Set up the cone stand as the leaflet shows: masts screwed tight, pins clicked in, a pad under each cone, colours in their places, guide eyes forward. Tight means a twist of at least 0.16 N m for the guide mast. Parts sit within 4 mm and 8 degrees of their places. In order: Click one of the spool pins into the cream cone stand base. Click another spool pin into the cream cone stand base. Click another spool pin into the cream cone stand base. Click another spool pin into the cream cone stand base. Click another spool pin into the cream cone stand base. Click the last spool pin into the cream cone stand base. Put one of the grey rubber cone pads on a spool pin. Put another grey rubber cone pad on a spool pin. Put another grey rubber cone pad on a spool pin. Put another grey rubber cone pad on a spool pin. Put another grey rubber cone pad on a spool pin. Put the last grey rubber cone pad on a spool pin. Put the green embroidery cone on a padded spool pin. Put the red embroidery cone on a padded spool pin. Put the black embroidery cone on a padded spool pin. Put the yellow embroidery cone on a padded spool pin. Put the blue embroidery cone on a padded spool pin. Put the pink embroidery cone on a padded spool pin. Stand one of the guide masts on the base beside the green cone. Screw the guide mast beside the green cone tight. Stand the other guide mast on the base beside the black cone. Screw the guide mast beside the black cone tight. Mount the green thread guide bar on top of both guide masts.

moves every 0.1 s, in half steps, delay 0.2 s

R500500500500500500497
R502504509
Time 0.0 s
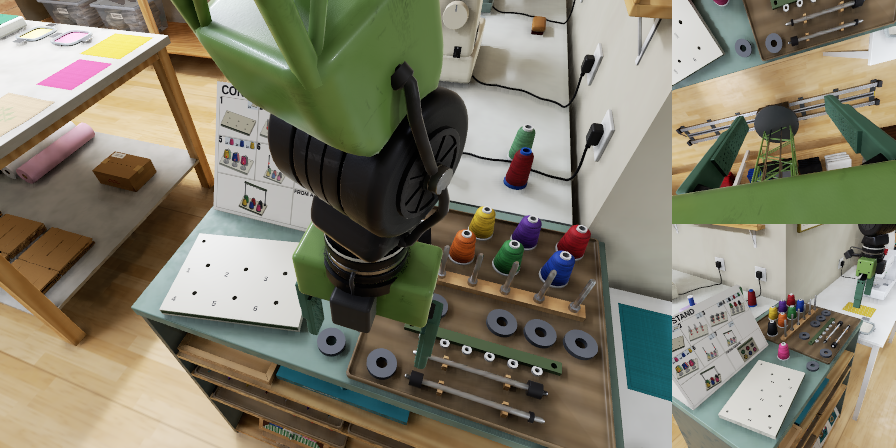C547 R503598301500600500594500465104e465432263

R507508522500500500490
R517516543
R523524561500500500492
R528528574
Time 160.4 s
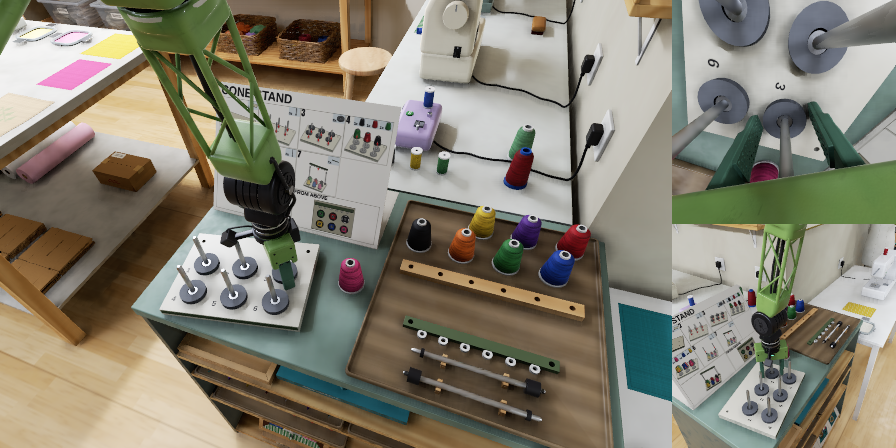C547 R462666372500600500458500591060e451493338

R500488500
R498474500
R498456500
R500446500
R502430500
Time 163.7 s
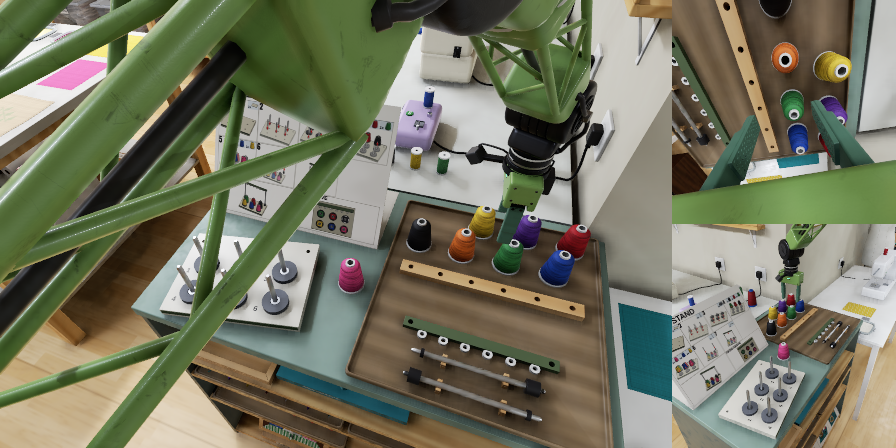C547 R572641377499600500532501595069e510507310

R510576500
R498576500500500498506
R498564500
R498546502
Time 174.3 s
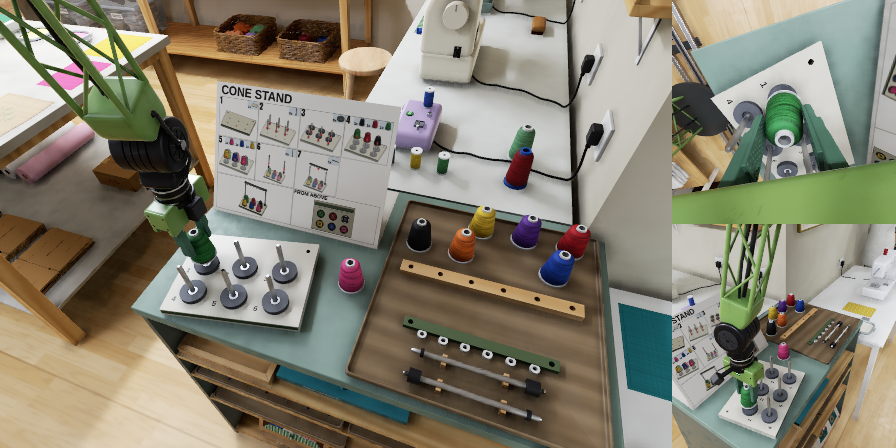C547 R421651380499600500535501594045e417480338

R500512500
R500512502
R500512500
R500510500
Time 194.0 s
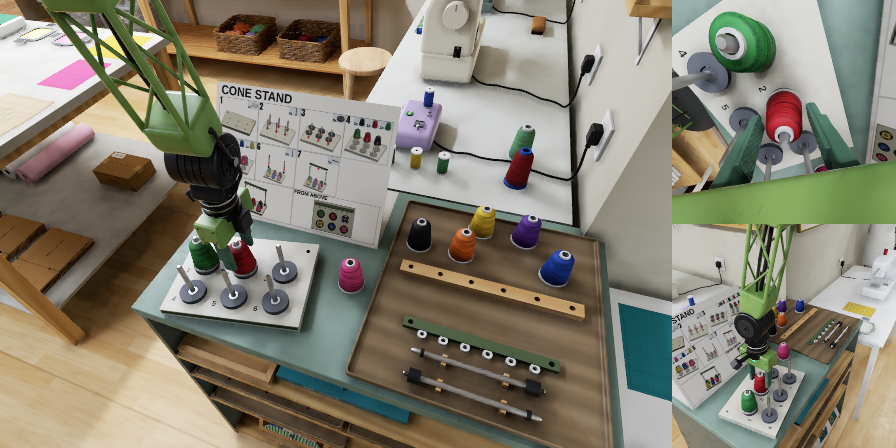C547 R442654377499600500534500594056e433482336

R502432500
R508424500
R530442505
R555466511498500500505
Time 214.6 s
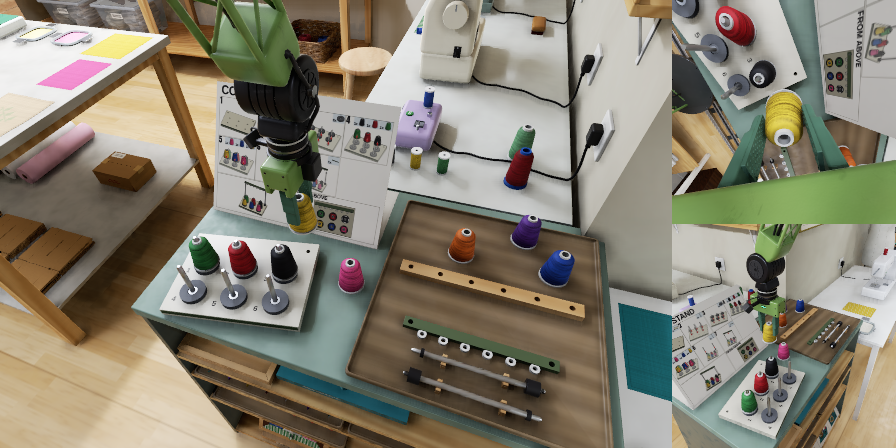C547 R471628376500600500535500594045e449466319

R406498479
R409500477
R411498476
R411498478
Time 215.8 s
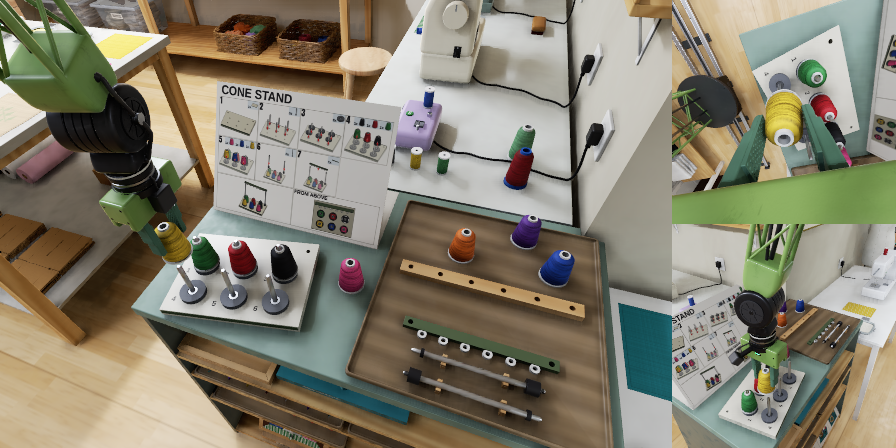C547 R419631363500600500535500594045e415460322

R498516498
R500506500
hold
hold
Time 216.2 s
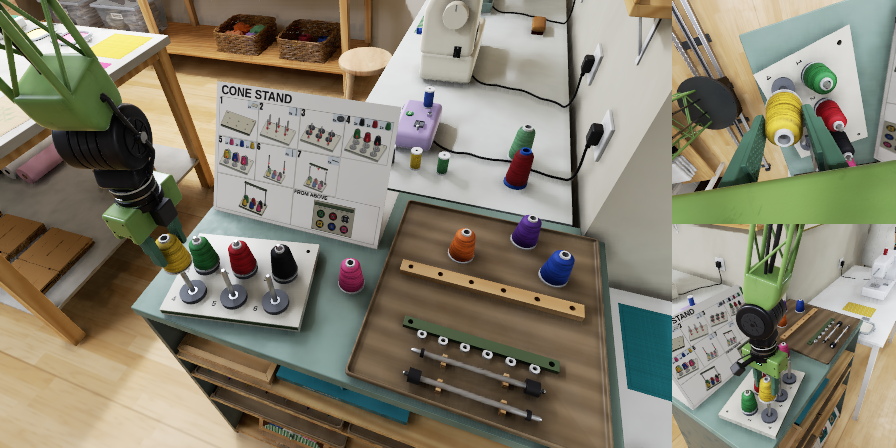C547 R418635363500600500535500594045e415463325

hold
R500500500
R498502498
R498506498
R500508498
R500510500
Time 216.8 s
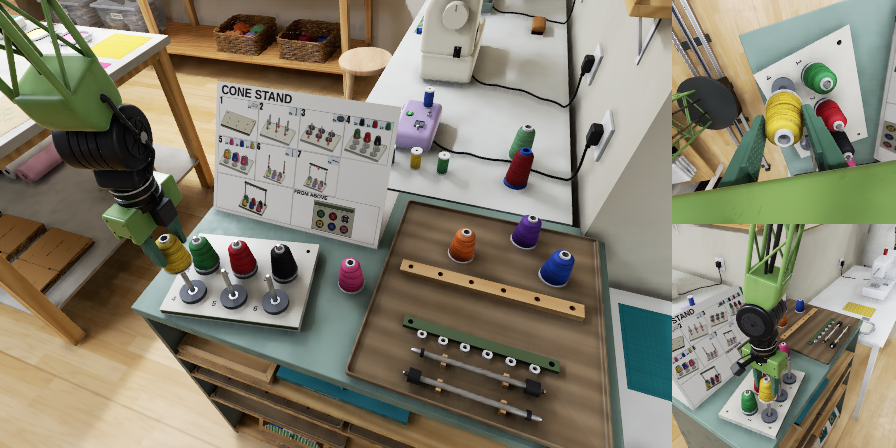C547 R418636363500600500535500594045e415463325

R500512500
R500512500
R500512500
R500512498
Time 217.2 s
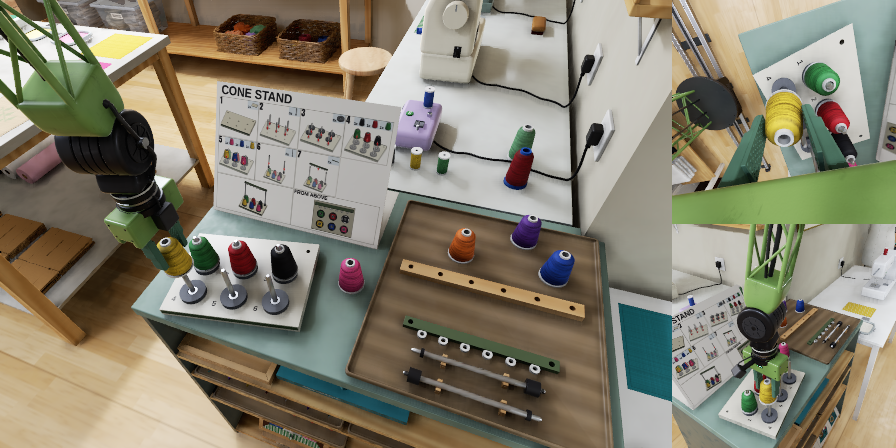C547 R418638363500600500535500594045e415465326

R500512500
R500510500
R500510500
R500512500
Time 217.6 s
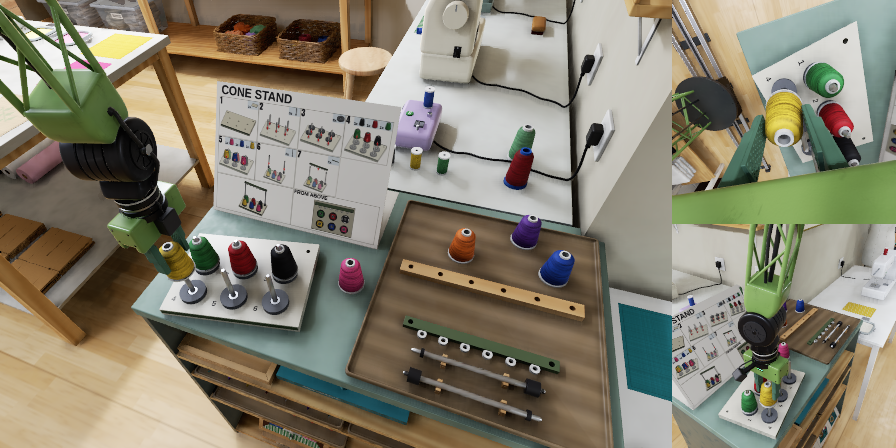C547 R418641363500600500535500594045e415467328

R500512500
R500512500
R500510500
R500510500
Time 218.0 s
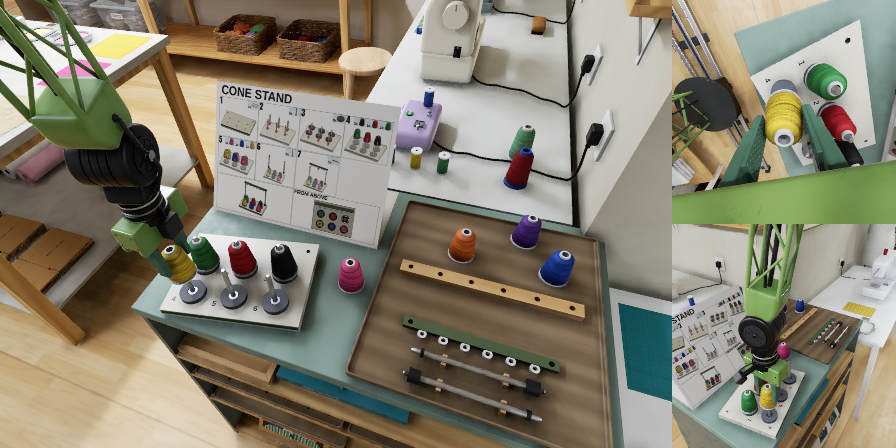C547 R418643363500600500535500594045e415469330

R500510498
R498512498
R500512500
R500510502
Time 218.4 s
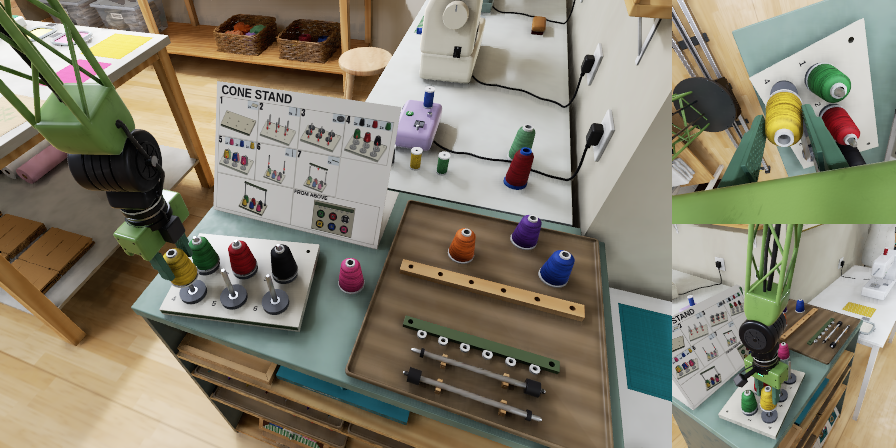C547 R418645362500600500535500594045e415471331

R500510500
R500510500
R500512500
R500512500
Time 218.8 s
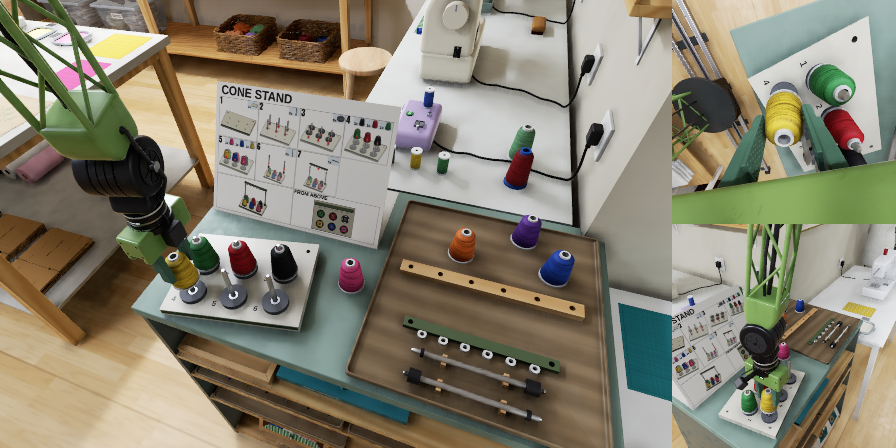C547 R418648362500600500535500594045e415473333

R500512500
R500512500
R500512500
R500512500
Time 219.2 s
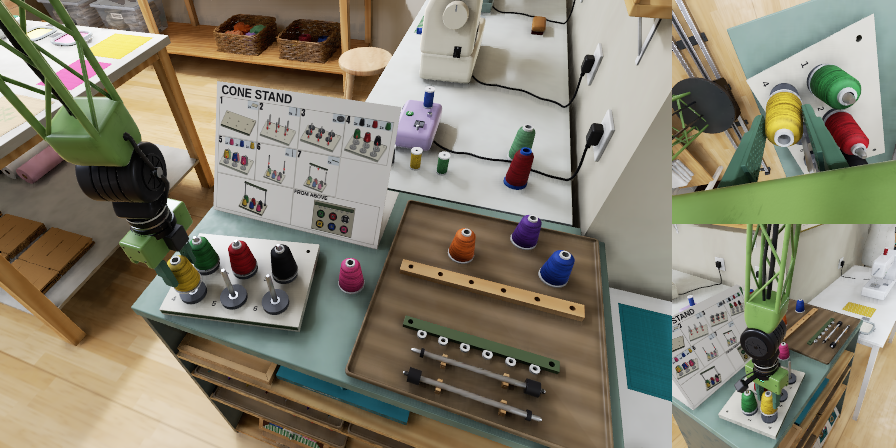C547 R418650362500600500535500594045e416475334

R500510500
R500510500
R500510500
R500512500
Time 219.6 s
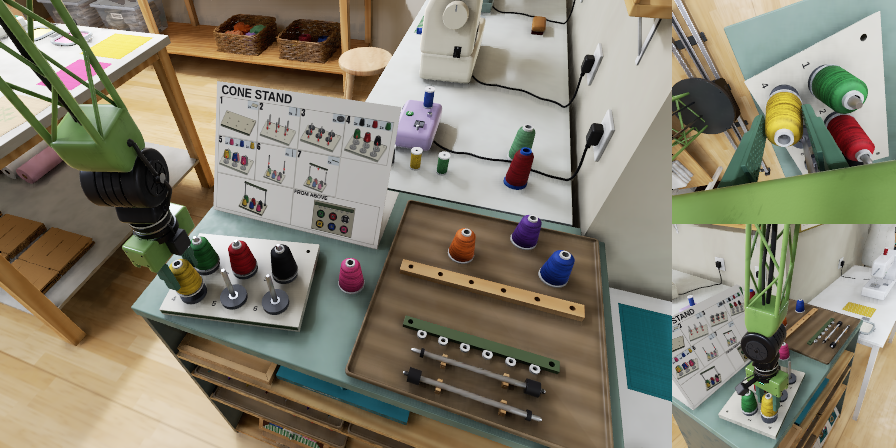C547 R418653362500600500535500594045e416477336

R500512500
R500512500
R500510500
R500510500
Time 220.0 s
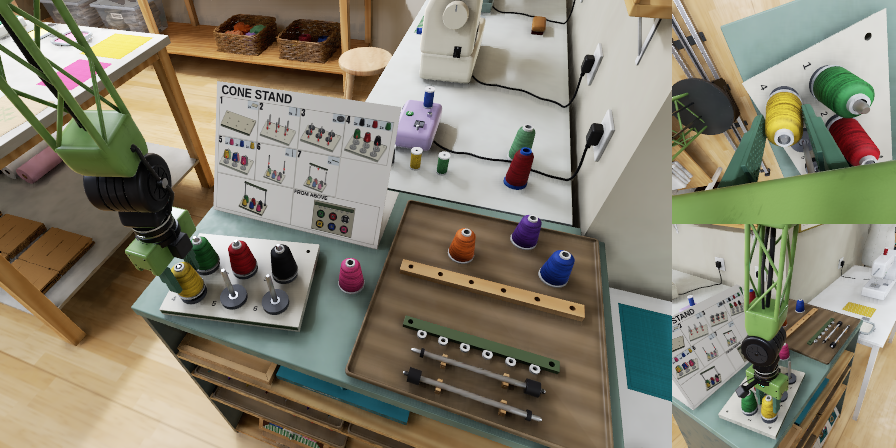C547 R418656362500600500535500594045e416479337

R500510500
R500510500
R500500500
hold
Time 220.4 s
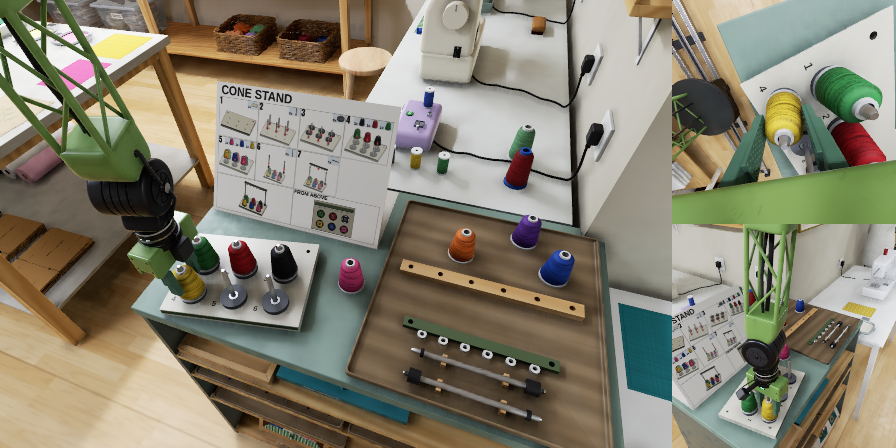C547 R418657362500600500535500594045e416481338

hold
hold
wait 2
R500500500500500500514
R500500500500500500509
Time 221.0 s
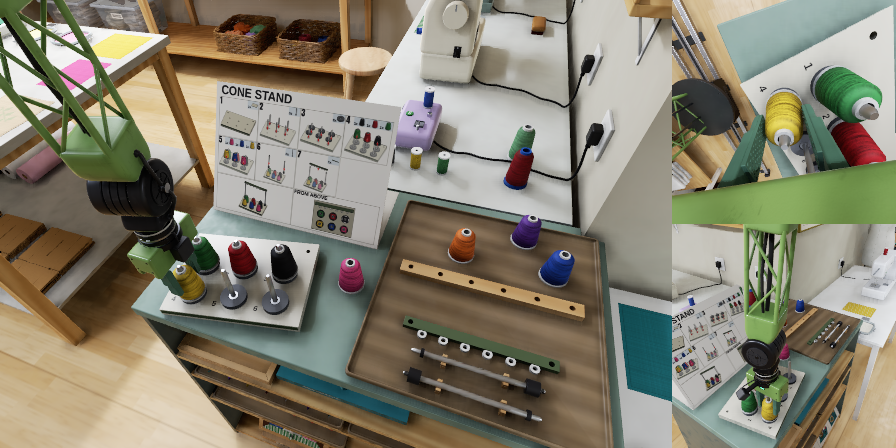C547 R418657362500600500535500594045e416480338

hold
hold
hold
hold
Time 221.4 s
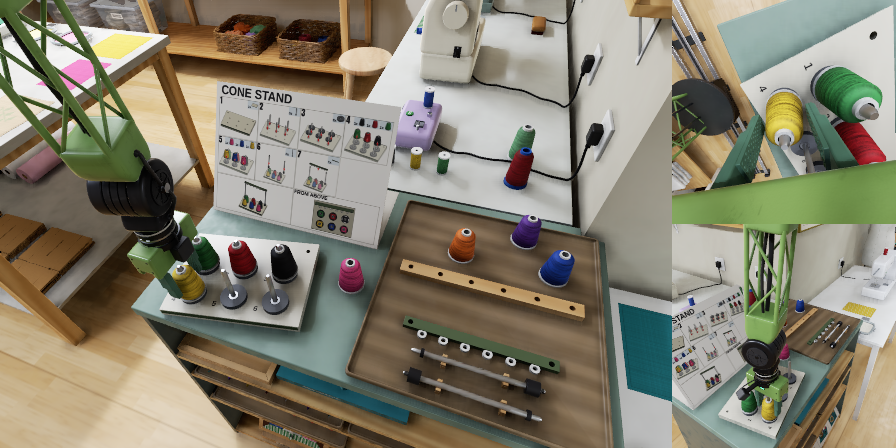C547 R418657362500600500535500594054e416480338

R500488500
R500474498
R500456498
R502444500
R502430502
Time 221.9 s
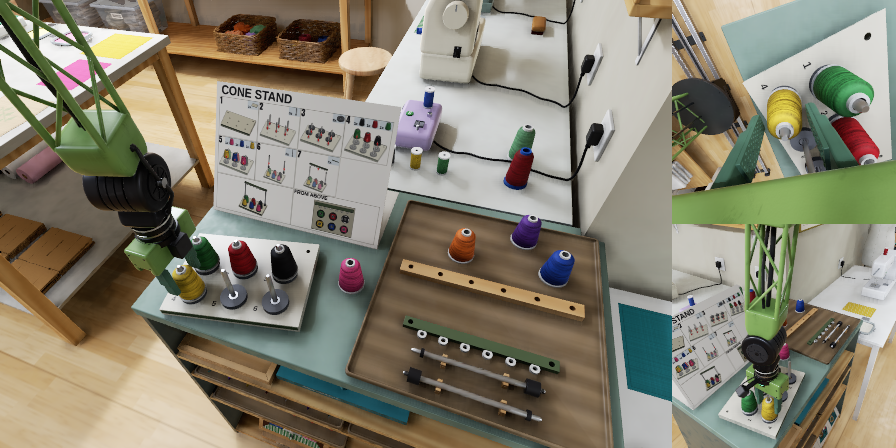C547 R418650362500600500535500594054e416476335

R508424502
R531440501
R557464501
R582486502
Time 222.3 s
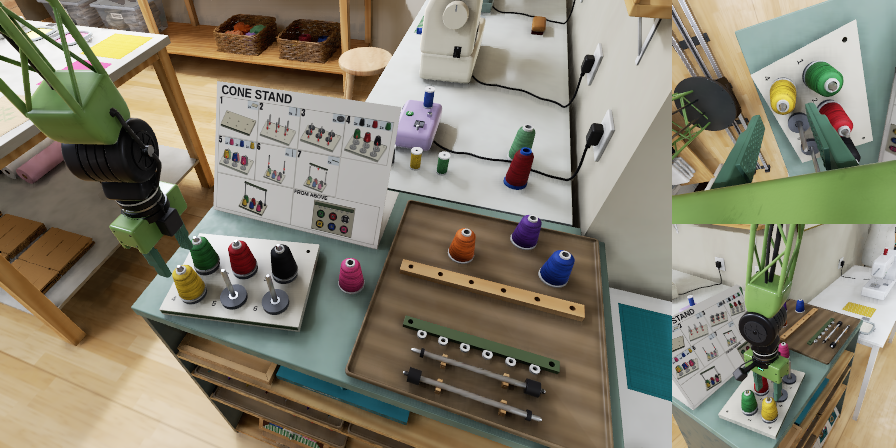C547 R421637363500600500535500594054e417464326

R592496502500500500504
R596502501
R598504502
R596504503
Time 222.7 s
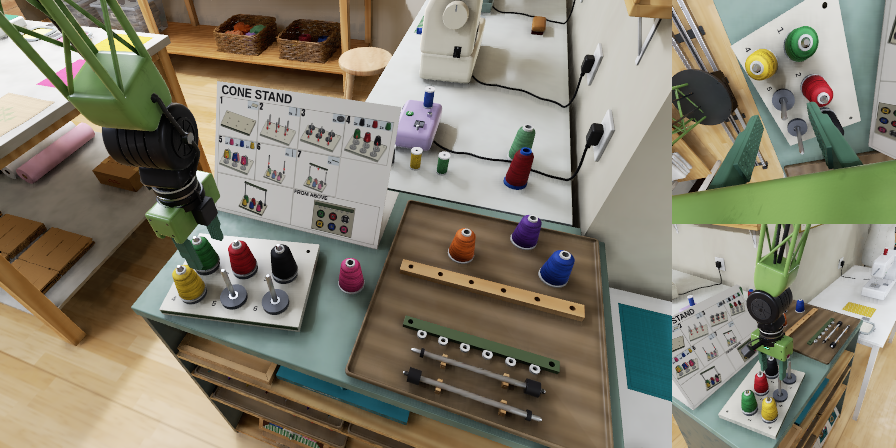C547 R439636363500600500535500594058e431464323

R595504505
R593504507
R593504505500500500503
R595502505500500500503
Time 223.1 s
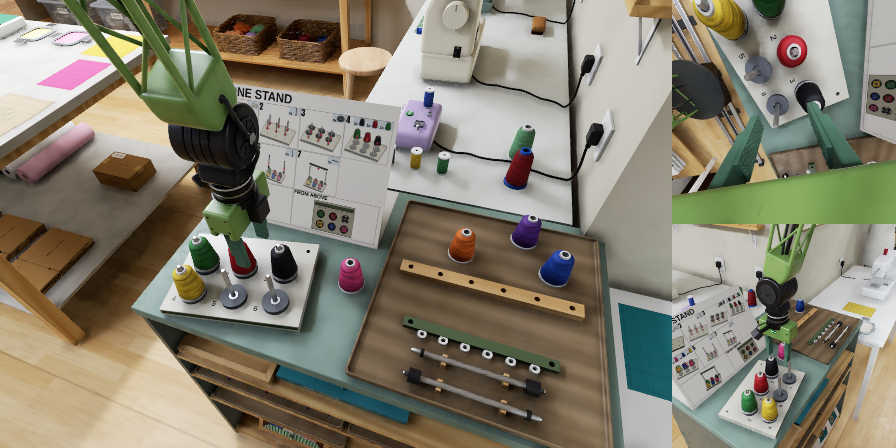C547 R462637364499600500535500594058e445467321

R598504504500500500503
R598504504500500498497
R598506502
R598504504
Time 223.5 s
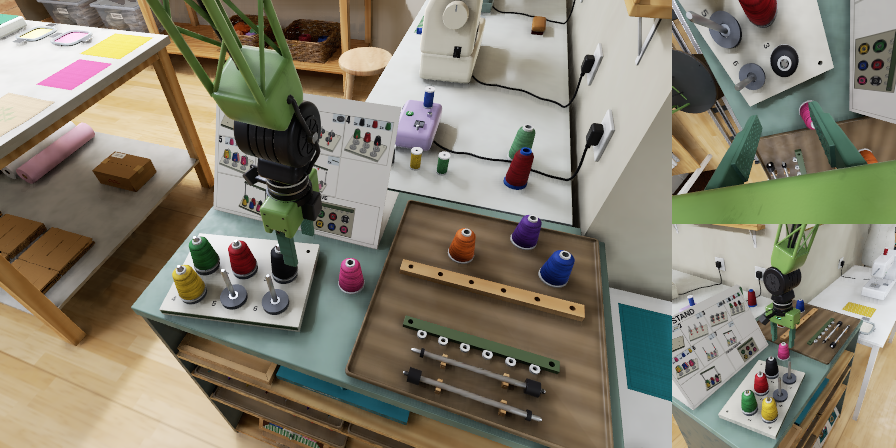C547 R483637365499600500535500594058e459470318

R598502504
R595502505
R593502505
R598504504500500500504
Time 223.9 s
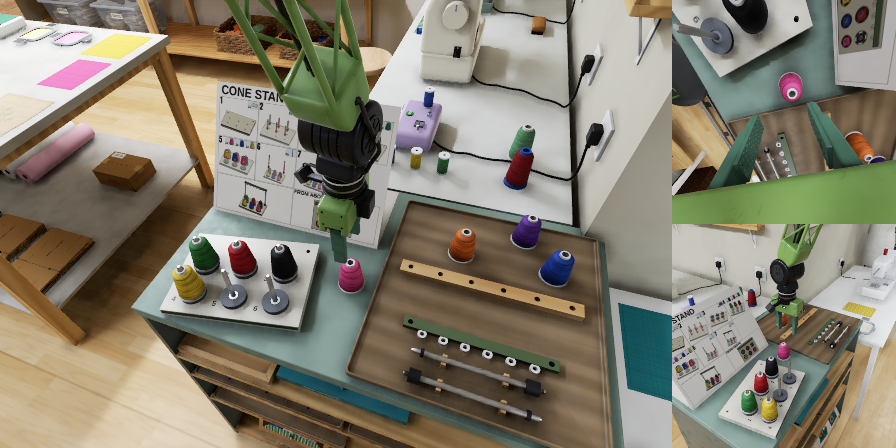C547 R504638366500600500535500594058e472475315

R600504502
R598504502
R594502503
R594500503
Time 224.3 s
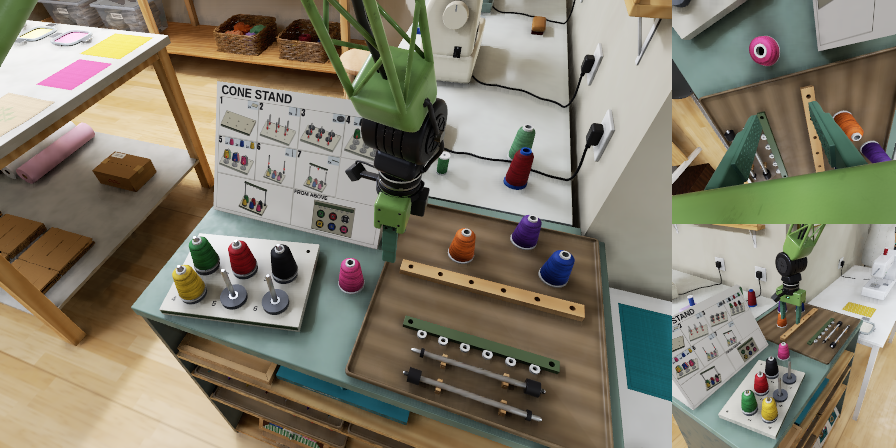C547 R522639366499600500535501594062e484481312

R596504501
R598504502
R598502504
R596502503
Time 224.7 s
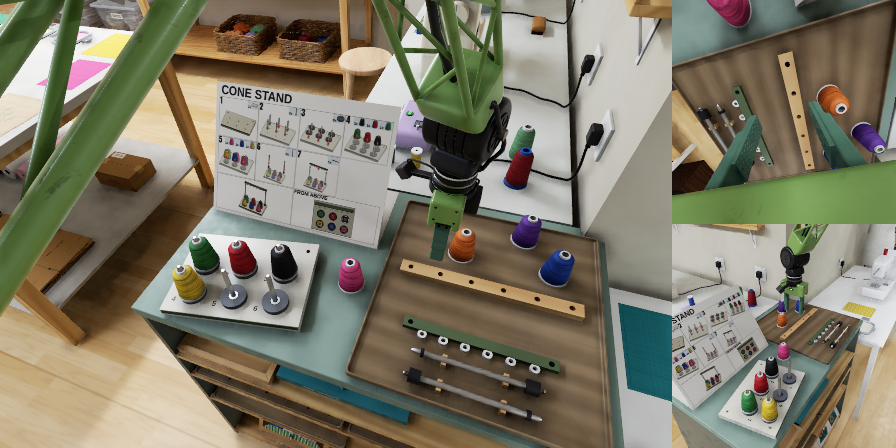C547 R543639367499600500535501594062e495487309

R595502505
R596502503
R598500504
R598502504
